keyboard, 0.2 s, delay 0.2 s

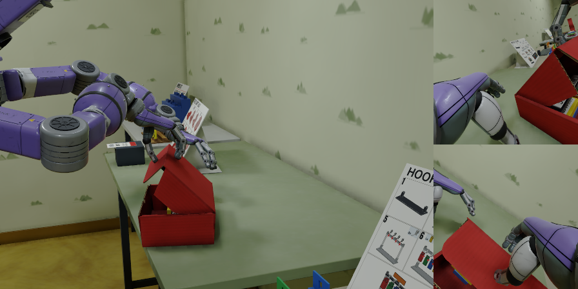R -143 313 1327, 13 99 2, 97 -13 22, 44, tips 15 17 124, 21 76 125, 4 76 125, -12 77 122. L -83 401 1517, 9 88 -46, -86 30 41, 96, tips 15 12 123, 21 -106 124, 4 -106 125, -13 -107 122. Base. Camera 1305, -1 21 98, 100 3 0

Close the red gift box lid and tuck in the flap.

R> x3 thumb 0 -1 0 L> d11 f10 s9 i5 e6
